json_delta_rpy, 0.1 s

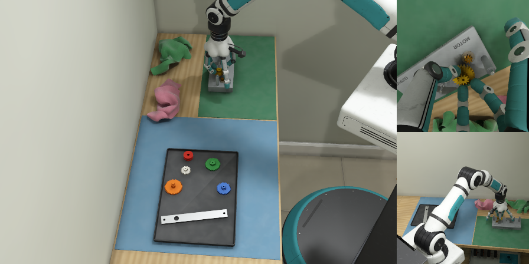R 682 44 72, 0 1 -100, 81 58 0, 23, tips 0 -19 147, 90 -29 145, 12 17 147, -11 16 147, -89 -29 145. Camera -72 1106 1307, 40 -49 -78, -80 -60 -3

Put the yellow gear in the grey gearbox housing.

{"arm": {"position": {"x": -0.5, "y": -0.4, "z": -0.9}, "grip": 0.05}}
